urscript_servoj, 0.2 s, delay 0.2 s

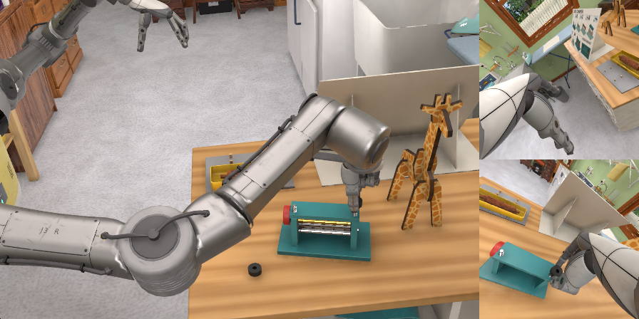R joints 76 39 -47 63 90 -73 -27, 815 -168 133, 0 -1 -100, 50 87 -1, 12, tips 15 31 134, 17 69 135, 7 48 68, -11 46 60. L joints 15 82 22 130 82 -96 40, 490 464 266, 0 0 -100, -100 0 0, 104, tips 9 10 133, 25 -112 135, 6 -113 135, -11 -113 131. Torso joints 642. Camera 510 -903 758, 10 83 -55, 98 -17 -8
servoj([1.3197, 0.6871, -0.8201, 1.0919, 1.5714, -1.2674, -0.4682]) # right
rq_move(226) # right
set_thumb([0.015, 0.031, 0.134]) # right
set_index([0.017, 0.069, 0.135]) # right
set_middle([0.007, 0.048, 0.068]) # right
set_ring([-0.011, 0.046, 0.060]) # right
servoj([0.2641, 1.4275, 0.3895, 2.2614, 1.4328, -1.6712, 0.6972]) # left
rq_move(0) # left
set_thumb([0.009, 0.010, 0.133]) # left
set_index([0.025, -0.112, 0.135]) # left
set_middle([0.006, -0.113, 0.135]) # left
set_ring([-0.011, -0.113, 0.131]) # left
set_torso([0.642])

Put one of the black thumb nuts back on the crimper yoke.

servoj([1.3102, 0.6847, -0.8209, 1.0956, 1.5670, -1.2599, -0.4691]) # right
rq_move(255) # right
set_thumb([0.016, 0.042, 0.131]) # right
set_index([0.018, 0.058, 0.132]) # right
set_ring([-0.011, 0.046, 0.061]) # right
